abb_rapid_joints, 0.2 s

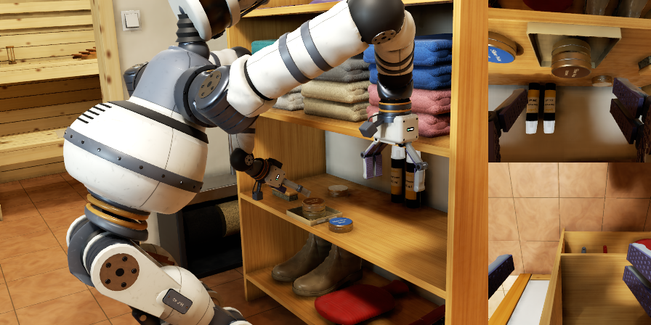R joints 170 51 31 117 -70 -63 45, 397 -281 271, 0 0 -100, 0 100 0, 120. L joints 131 11 4 113 0 67 -7, 508 260 107, 82 8 -57, -10 100 0, 96. Torso joints 309. Camera -393 -1106 617, 46 86 -25, 87 -48 -6
T_ROB_R: MoveAbsJ [169.6,50.8,30.6,116.6,-69.7,-63.2,45.3], vmax, fine, tool0;
T_ROB_R: g_MoveTo 120.0;
T_ROB_L: MoveAbsJ [130.8,11.0,3.9,113.0,-0.4,67.3,-7.3], vmax, fine, tool0;
T_ROB_L: g_MoveTo 96.4;
Set_torso [309.0];

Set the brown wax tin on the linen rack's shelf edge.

T_ROB_L: MoveAbsJ [131.0,11.0,4.0,112.8,0.1,66.8,-7.3], vmax, fine, tool0;
